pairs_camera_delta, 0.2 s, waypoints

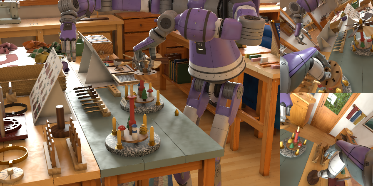R -275 -148 1608, 1 95 32, 5 32 -95, 49, tips 15 15 125, 24 79 125, 7 79 125, -10 40 66. L 21 -98 1551, 2 94 33, 89 13 -44, 13, tips 15 -31 124, 24 -57 126, 6 -60 125, -10 -42 56. Base. Camera 701, -2 -95 -32

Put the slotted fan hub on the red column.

R: position x=+0 y=+0 z=+0 grip=-1 thumb thumb_x=+0 thumb_y=+0 thumb_z=+0 index index_x=+0 index_y=+0 index_z=+0 ring ring_x=+0 ring_y=+0 ring_z=+0 | L: position x=-34 y=-6 z=-52 rotation rx=+0.0 ry=-1.9 rz=-0.6 grip=-13 thumb thumb_x=+1 thumb_y=-17 thumb_z=-6 index index_x=-2 index_y=+8 index_z=-3 middle middle_x=-1 middle_y=+9 middle_z=-4 ring ring_x=+0 ring_y=+0 ring_z=+0
